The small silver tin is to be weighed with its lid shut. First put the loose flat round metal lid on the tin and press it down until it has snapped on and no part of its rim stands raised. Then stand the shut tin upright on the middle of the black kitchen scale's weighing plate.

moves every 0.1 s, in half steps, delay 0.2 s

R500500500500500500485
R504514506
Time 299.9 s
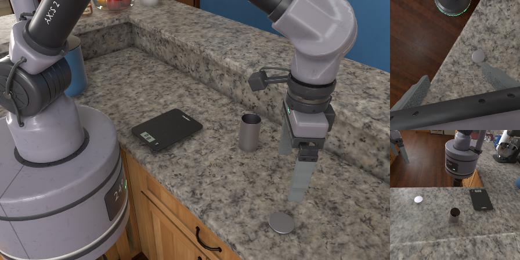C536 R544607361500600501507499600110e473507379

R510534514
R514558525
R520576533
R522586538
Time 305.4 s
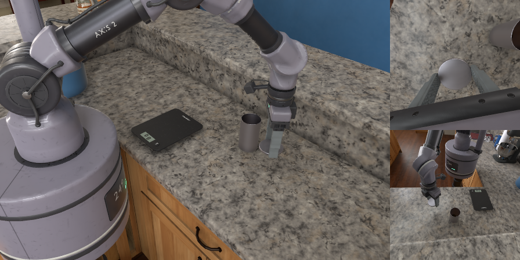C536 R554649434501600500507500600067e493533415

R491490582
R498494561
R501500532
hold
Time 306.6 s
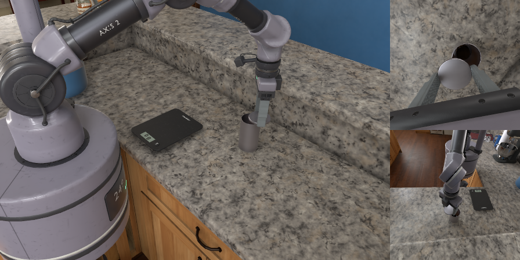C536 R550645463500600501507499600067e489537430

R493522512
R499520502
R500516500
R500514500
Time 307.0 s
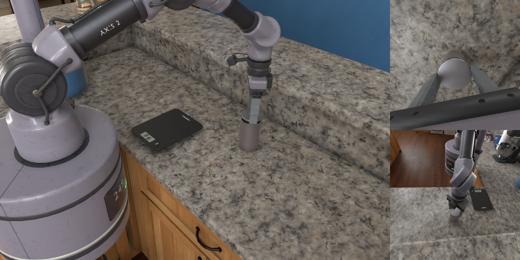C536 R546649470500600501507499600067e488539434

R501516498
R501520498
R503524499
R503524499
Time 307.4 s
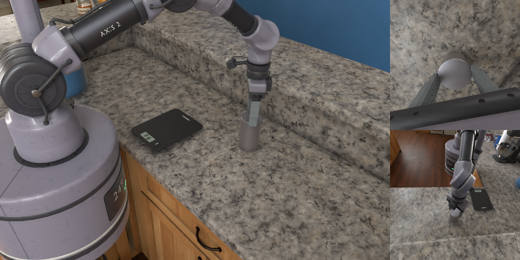C536 R546651469500600501507499600067e489540434

hold
hold
R501506498
R498486499
R489458502
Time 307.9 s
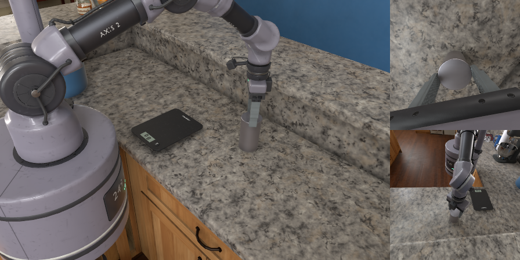C536 R546651469501600501507499600067e489541434

R473438509
R443452521
R415478532
R401494535
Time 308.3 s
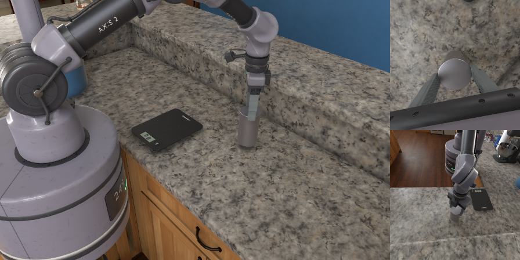C536 R543644470501600501507499600067e485534433

R397496534
R396496533
R394498537
R392496536
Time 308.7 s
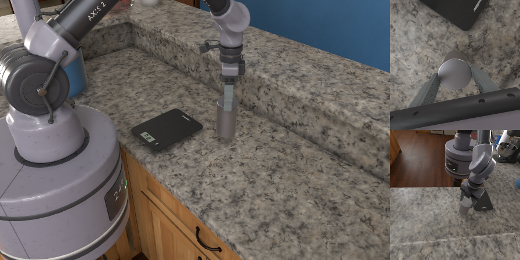C536 R523641477501600501507499600067e475523437

R393492535
R394494537
R400498539
R413504533
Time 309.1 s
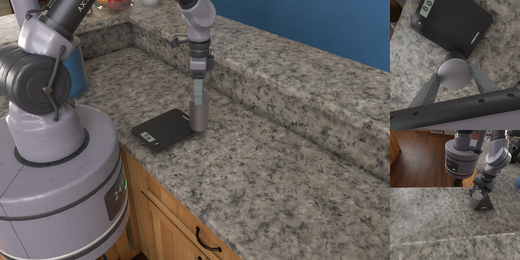C536 R500640485501600501507499600067e462516441

R429512524
R457522512
R484526503
R497524501
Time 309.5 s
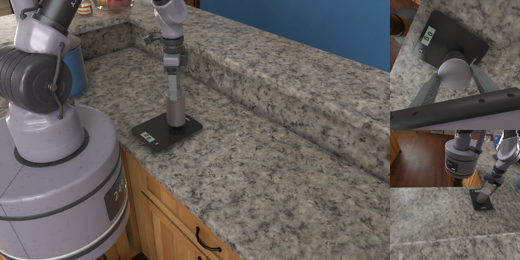C536 R481641492501600501507499600067e453514445

R499518502
R499508502
hold
hold
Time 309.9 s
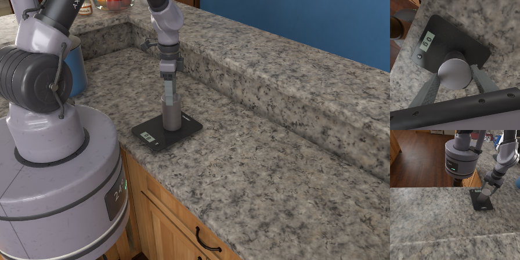C536 R479646493500600501507499600067e454516448

hold
R500500500500500500528
hold
hold
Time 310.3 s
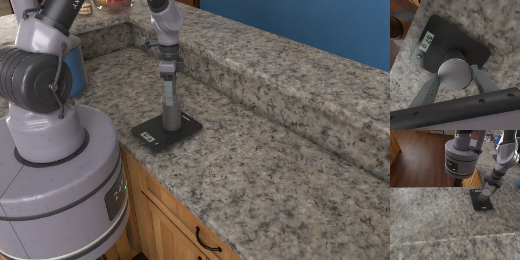C536 R479646493500600501507499600067e454516448

hold
hold
hold
R500484500
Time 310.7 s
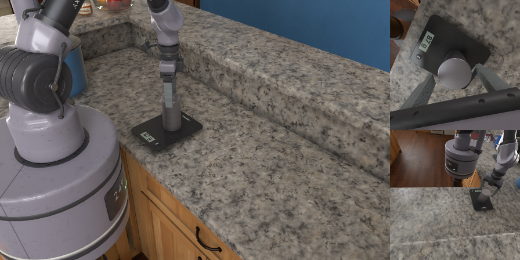C536 R479646493500600501507499600095e454516448

R497456501
R488430504
R470414506
R460414504
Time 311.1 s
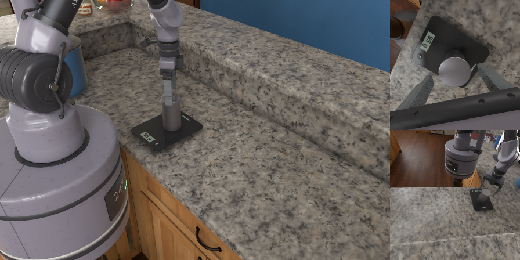C536 R479642493500600501507499600095e452514446

R463428503
R474452501
R489480500
R497496501
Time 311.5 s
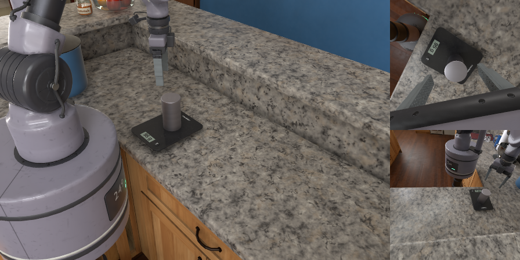C536 R472624494501600502507498600095e444505438

hold
hold
hold
hold
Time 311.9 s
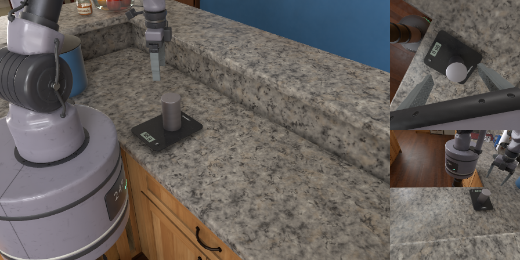C536 R470622494500600501507499600095e443503437

hold
hold
hold
hold
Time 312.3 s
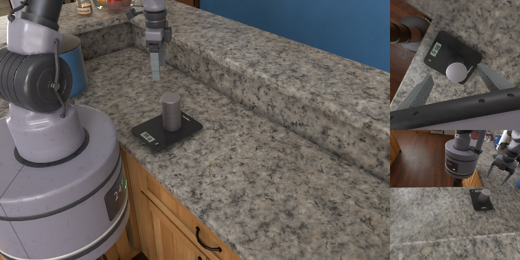C536 R470622494500600501507499600095e443504437

hold
hold
hold
hold
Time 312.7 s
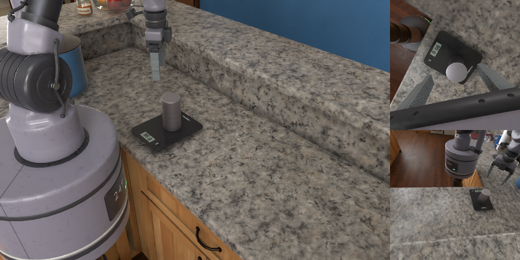C536 R470622494500600501507499600095e443504437

done
